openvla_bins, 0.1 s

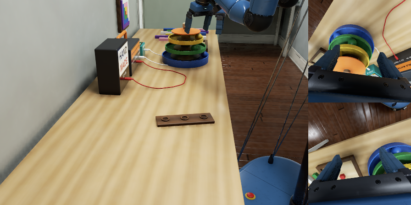R 350 -390 1571, 1 90 44, -29 43 -86, 94. L 197 -342 1357, -11 76 64, -88 22 -42, 94. Base. Camera 495, -1 -90 -44

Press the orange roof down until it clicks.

128 128 128 128 128 128 255 131 138 118 128 128 128 255 128 128 128
